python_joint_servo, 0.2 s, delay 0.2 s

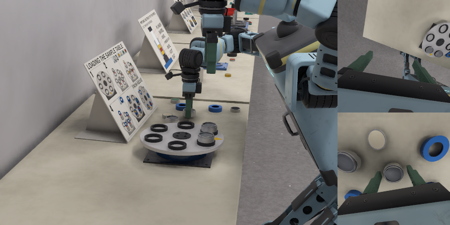R joints 113 68 -92 124 84 -85 62, 415 -311 25, 0 0 -100, -9 -100 0, 69. L joints 26 130 25 95 133 -104 20, 387 418 384, 0 0 -100, 0 -100 0, 110. Torso joints 385. Base. Camera 468 1754 688, 1 -95 -31, -100 -2 2
right.servo_j([1.977, 1.187, -1.605, 2.166, 1.472, -1.486, 1.075])
right.gripper.move(0.069)
left.servo_j([0.460, 2.267, 0.444, 1.651, 2.322, -1.814, 0.354])
left.gripper.move(0.110)
torso.move(0.385)
base.move(0.000, 0.000, 0.000)

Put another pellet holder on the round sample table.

right.servo_j([1.975, 1.186, -1.605, 2.164, 1.470, -1.485, 1.074])
right.gripper.move(0.029)
